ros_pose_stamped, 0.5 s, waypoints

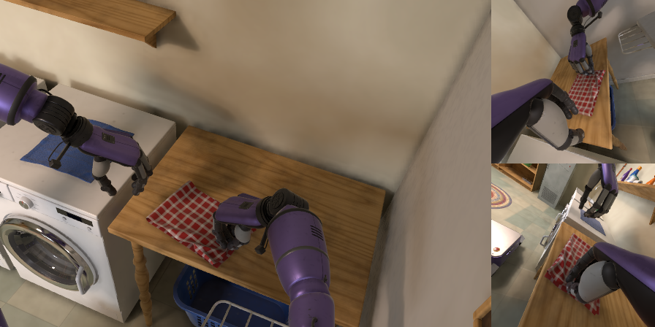R 739 -474 28, 0 2 -100, 24 97 2, 0, tips 27 77 214, 37 98 219, 7 94 217, -22 93 213, -48 96 191. L 708 -103 155, 0 0 -100, -57 82 0, 47, tips 26 -46 217, 37 -118 219, 7 -118 219, -22 -120 213, -48 -123 191. Camera -43 -713 1222, 68 19 -70, 36 -93 9
right_pose: {position: {x: 0.7388, y: -0.4743, z: 0.0283}, orientation: {x: -0.121, y: -0.993, z: -0.012, w: 0.000}}
right_gripper: {position: 0.0000}
right_thumb: {thumb_x: 0.0268, thumb_y: 0.0770, thumb_z: 0.2140}
right_index: {index_x: 0.0368, index_y: 0.0978, index_z: 0.2193}
right_middle: {middle_x: 0.0068, middle_y: 0.0941, middle_z: 0.2171}
right_ring: {ring_x: -0.0217, ring_y: 0.0928, ring_z: 0.2128}
right_little: {little_x: -0.0483, little_y: 0.0963, little_z: 0.1912}
left_pose: {position: {x: 0.7082, y: -0.1031, z: 0.1552}, orientation: {x: -0.301, y: 0.954, z: -0.001, w: 0.002}}
left_gripper: {position: 0.0466}
left_thumb: {thumb_x: 0.0263, thumb_y: -0.0456, thumb_z: 0.2172}
left_index: {index_x: 0.0370, index_y: -0.1185, index_z: 0.2192}
left_middle: {middle_x: 0.0071, middle_y: -0.1184, middle_z: 0.2191}
left_ring: {ring_x: -0.0217, ring_y: -0.1197, ring_z: 0.2126}
left_little: {little_x: -0.0482, little_y: -0.1227, little_z: 0.1913}

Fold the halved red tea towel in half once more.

right_pose: {position: {x: 0.7386, y: -0.4793, z: 0.0288}, orientation: {x: -0.128, y: -0.992, z: -0.014, w: 0.000}}
right_gripper: {position: 0.0316}
right_thumb: {thumb_x: 0.0266, thumb_y: 0.0523, thumb_z: 0.2178}
right_index: {index_x: 0.0367, index_y: 0.1125, index_z: 0.2197}
right_middle: {middle_x: 0.0068, middle_y: 0.1120, middle_z: 0.2197}
right_ring: {ring_x: -0.0217, ring_y: 0.1116, ring_z: 0.2127}
right_little: {little_x: -0.0482, little_y: 0.1153, little_z: 0.1911}
left_pose: {position: {x: 0.7082, y: -0.1033, z: 0.1550}, orientation: {x: -0.299, y: 0.954, z: -0.001, w: 0.001}}
left_gripper: {position: 0.0462}
left_thumb: {thumb_x: 0.0264, thumb_y: -0.0455, thumb_z: 0.2172}
left_little: {little_x: -0.0482, little_y: -0.1232, little_z: 0.1913}
